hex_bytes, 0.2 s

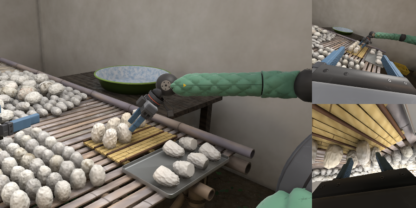R -76 469 1126, -63 77 -5, 12 3 -99, 67. L -307 256 649, 44 7 90, 90 -1 -44, 110. Camera 561, 1 32 95, 100 -4 0

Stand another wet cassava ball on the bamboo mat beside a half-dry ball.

88E8316D56D994456D63B8038047FF7FF800800000
